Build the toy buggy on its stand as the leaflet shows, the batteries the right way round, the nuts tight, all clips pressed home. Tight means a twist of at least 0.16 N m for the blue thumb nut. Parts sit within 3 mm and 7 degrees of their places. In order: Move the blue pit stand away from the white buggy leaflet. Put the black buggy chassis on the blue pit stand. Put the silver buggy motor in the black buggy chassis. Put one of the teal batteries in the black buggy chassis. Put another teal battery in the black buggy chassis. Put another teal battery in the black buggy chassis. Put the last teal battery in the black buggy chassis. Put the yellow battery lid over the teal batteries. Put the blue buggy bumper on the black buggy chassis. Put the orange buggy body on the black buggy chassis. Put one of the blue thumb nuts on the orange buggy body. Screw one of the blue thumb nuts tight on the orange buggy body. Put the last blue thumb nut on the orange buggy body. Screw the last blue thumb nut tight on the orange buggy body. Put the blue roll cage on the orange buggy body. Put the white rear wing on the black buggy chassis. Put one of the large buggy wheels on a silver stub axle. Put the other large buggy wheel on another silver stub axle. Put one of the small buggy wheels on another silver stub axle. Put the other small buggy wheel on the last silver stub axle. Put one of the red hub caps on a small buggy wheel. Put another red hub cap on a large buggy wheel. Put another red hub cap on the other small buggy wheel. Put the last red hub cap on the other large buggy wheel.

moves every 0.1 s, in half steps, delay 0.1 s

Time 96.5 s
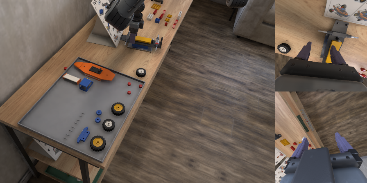C549 R646674630501600501583500445094e646637542 L512707520501600498517502598064e495626453

L425492399
L428494396498504499500
L427494393498506499500
L431496389500506500500e473424402
L439500385500506500500e481418406
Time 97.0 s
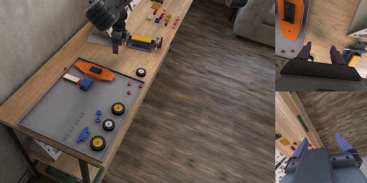C549 R646674630501600501583500445094e646637542 L489705487501600498522502597064e480605420

L447502383500506500500e481412421
L450504383502506501500
L454504381502506501500
L458502379500506500500
L465506379500506500500
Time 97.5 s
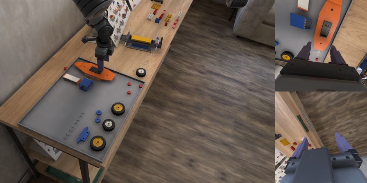C549 R646674630501600501583500445094e646637542 L476706457500600498527502596064e476584406

L471510378500506500500
L474510378500504500500
L478512379500504500500
L485514376500506500500
L493516372502506501500
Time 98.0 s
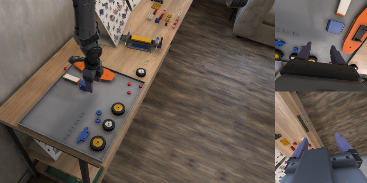C549 R646674630501600501583500445094e646637542 L468709420500600498533502594064e472565403

L499516372502504501500
L501514371500504500500
L503512372500504500500
L503512375
L507514388499502502500
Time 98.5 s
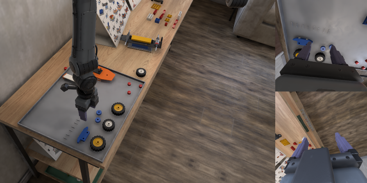C549 R646674630501600501583500445094e646637542 L468712387500600498537501593064e474566400

L507514408
L507512438500502500500
L506508465
L504504485
hold
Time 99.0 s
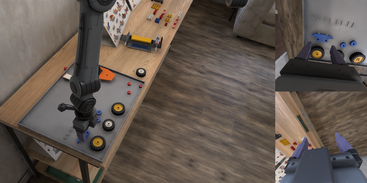C549 R646674630501600501583500445094e646637542 L470715368500600498538501592064e480573395

hold
L500500500
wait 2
L500518503
L498538506500498500500
L501544508
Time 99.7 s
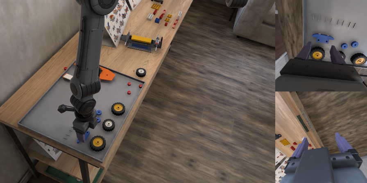C549 R646674630501600501583500445094e646637542 L470718369500600498538502593064e481575394

L501538506
L499530502
L499524502
L502514501
hold
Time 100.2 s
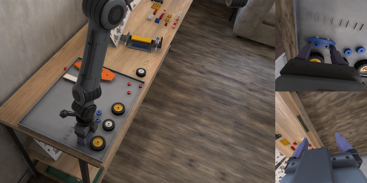C549 R646674630501600501583500445094e646637542 L470727370500600498537501593064e487585394

hold
hold
hold
L500500500500500500472
hold
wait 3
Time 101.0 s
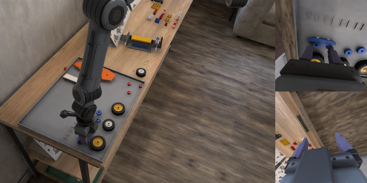C549 R646674630501600501583500445094e646637542 L470727370500600498537502593048e487585394

hold
L500496500
L498474503
L492452511
L484444535
L481448566500498500500
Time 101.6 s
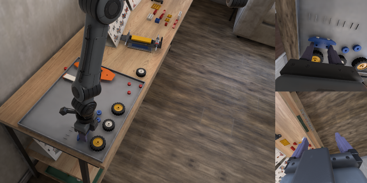C549 R646674630501600501583500445094e646637542 L469720372500600498537502593048e481575395

L475460594
L471472613501498498500
L472480621501496498500
L476480622500496500500
L483478622500496500500
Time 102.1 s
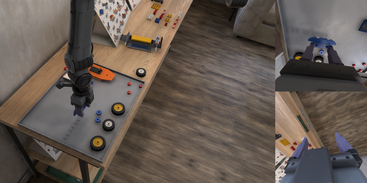C549 R646674630501600501583500445094e646637542 L462711401500600498535502594048e472564402

L488478623500496500500
L494480625500496500500
L498482626500494500500
L501482626500494500500
L504482625501494498500
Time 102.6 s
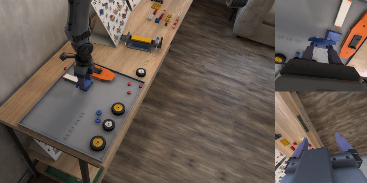C549 R646674630501600501583500445094e646637542 L460705432499600498531502595048e471566404

L511480626501494498500
L518480623500494500500
L523478622500494500500
L529478622498494499500
L533480620
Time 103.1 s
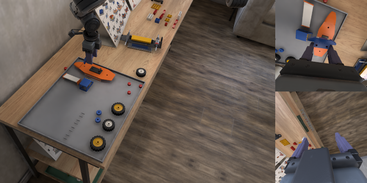C549 R646674630501600501583500445094e646637542 L464699470500600499524501597048e474588412

L537482618500496500500
L542482614500494500500
L547480615500494500500e491544598
L551480616500494500500e476518612
L552482611e477504618
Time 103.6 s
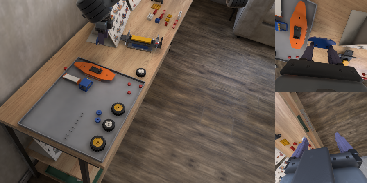C549 R647674630501600501583499445094e646637542 L476693503500600499520501598048e473603437

L558494606498496499500e485498621
L562508604500496500500e493494622
L558540593500498500500e513508610
L552570581500498500500e536530592
L542582564
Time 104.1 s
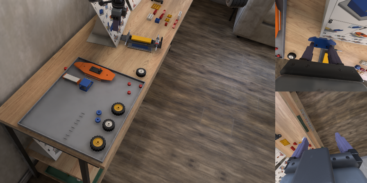C549 R646674630501600501583500445094e646637542 L492698531500600498517502599048e475606468

L531580546502498501500
L516562525
L508540509
L503518500
L501506498
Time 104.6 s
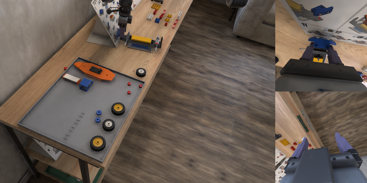C549 R647674630501600501583500445094e646637542 L498714540500600498515502599048e482612476

hold
hold
hold
L506502499
L510506500501500498500
L507508500
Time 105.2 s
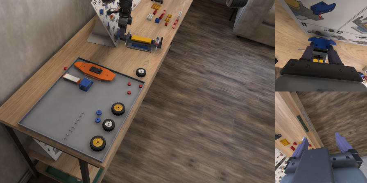C549 R646674630501600501583500445094e646637542 L499715540500600498515502599048e483612476

L503506500
L501506498
L503506500
hold
hold
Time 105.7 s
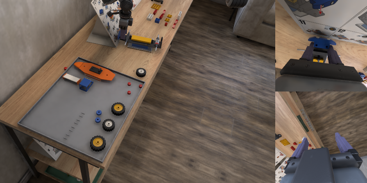C549 R646674630501600501583500445094e646637542 L500717540500600499515501599048e483613476

hold
L503504500
L503506500500502500500
L503508500
L503508500
L503508500
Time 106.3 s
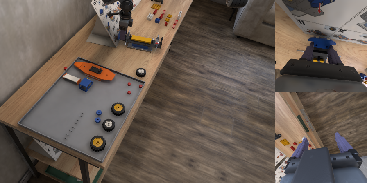C549 R646674630501600501583500445094e646637542 L500718540500600499516501599048e484613477

L502508501
hold
hold
L504500501
L504496501
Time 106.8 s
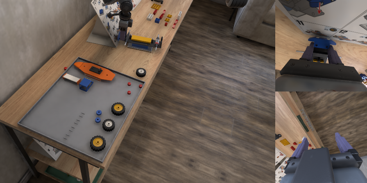C549 R646674630501600501583500445094e646637542 L500719540500600498516502599048e484613477

hold
hold
hold
L503500500500498497538
hold
hold
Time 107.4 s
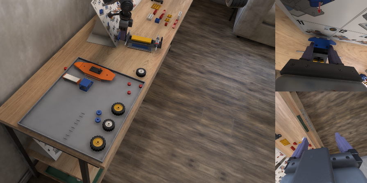C549 R646674630501600501583500445094e646637542 L500719540499600498516502599048e484613477

hold
hold
hold
hold
hold
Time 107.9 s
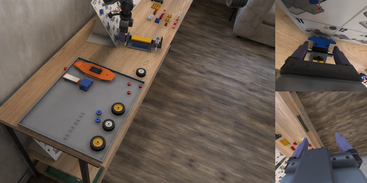C549 R646674630501600501583500445094e646637542 L500719540500600498516502599086e484613477

L500484497
L500458493
L498446476
L498450446500502500500
L495466414500506500500
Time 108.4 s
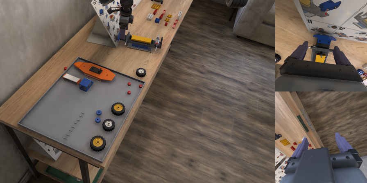C549 R646674630501600501583500445094e646637542 L500709536500600499516501599086e481611473

L491484386500508500500
L481496371498510499500
L469502372498510499500
L457508380500512500500
L450516383501512498500
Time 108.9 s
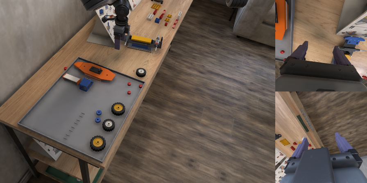C549 R646674630501600501583500445094e646637542 L494706504500600498524502597086e471603445

L441518386501512498500
L427516393500512500500
L421518406500510500500
L423522420500508500500
L437520438
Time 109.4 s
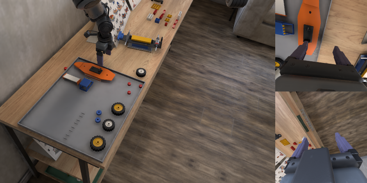C549 R646674630501600501583500445094e646637542 L472712473500600499536501593086e468587421

L460516460500502500500
L477508480
L492502494
hold
hold
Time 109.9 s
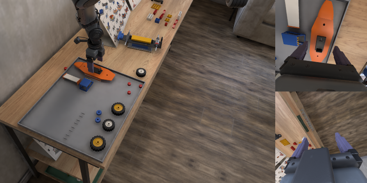C549 R646674630501600501583500445094e646637542 L466714467500600499537501593086e468585420

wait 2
L501514496500502500500
L499526492
L501530496
L501528498
L500526500
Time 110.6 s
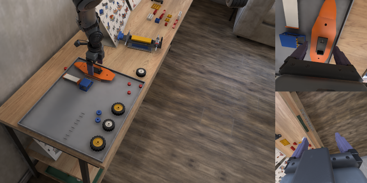C549 R646674630501600501583500445094e646637542 L466720466500600498537501593086e469589421

L500522500
L501512498
hold
L498500499
hold
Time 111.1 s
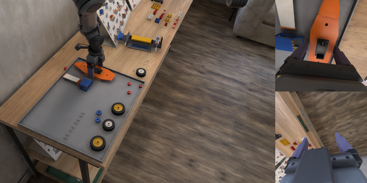C549 R646674630501600501583500445094e646637542 L467724466500600499537501593086e470592422

hold
hold
L500500500500500500481
hold
hold
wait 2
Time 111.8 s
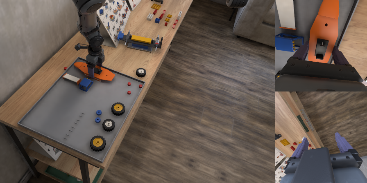C549 R646674630501600501583500445094e646637542 L466724466500600499537501593078e470592422

hold
L503488502
L506466505
L520448517
L541440536500498500500
L565446553498494499500e490492513
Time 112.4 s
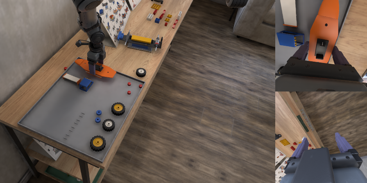C549 R646674630501600501583500445094e646637542 L470715469500600499537501593078e468587420

L579460564498492499500
L586468572500490500500
L591474575500488500500
L590478577500488500500
L590482577500488500500
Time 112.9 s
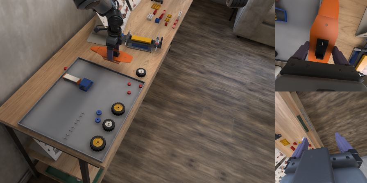C549 R646674630501600501583500445094e646637542 L493705487500600498528501596078e469596431

L590488577500488500500
L588492576498490499500
L583494569498490499500
L572496561499492502500
L555496546500496500500
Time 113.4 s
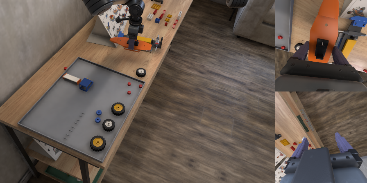C549 R646674630501600501583500445094e646637542 L517702508501600498518502598078e477612453

L537496530500498500500
L518498516500498500500
hold
hold
hold
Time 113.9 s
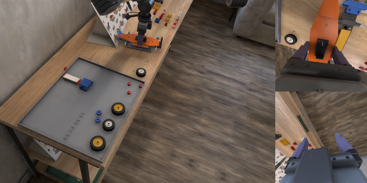C549 R646674630501600501583500445094e646637542 L525701514501600498516502599078e480614458

hold
hold
L505502526e500496533
L508504556e503492567
L510506580e514498578
L512510584e528504573
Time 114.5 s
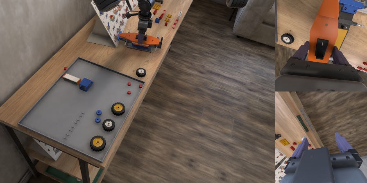C549 R646674630501600501583500445094e646637542 L526702522501600498516502599078e482614470

L511516568
L508524546502500501500
L502528524
L500526507
L500516500
